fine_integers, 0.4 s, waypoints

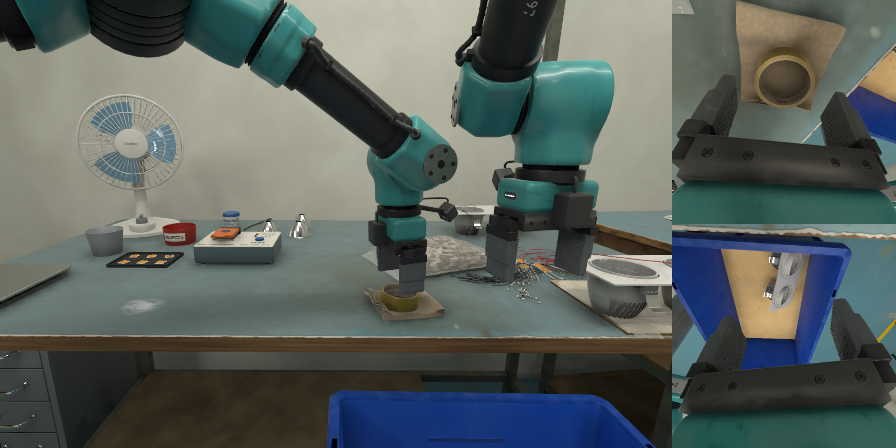R 694 -278 131, 0 -1 -100, 71 -71 0, 90. L 746 -82 60, 4 -4 -100, -71 -71 0, 89. Camera 223 -285 277, 82 52 -23, 53 -85 1
69440,-27803,13127,28962,12022,-26,9021,74603,-8220,6049,28817,-11973,751,8946

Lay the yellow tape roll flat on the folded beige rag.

69442,-27801,13129,28960,12022,-26,9021,72540,-5961,9553,28807,-11959,743,8986
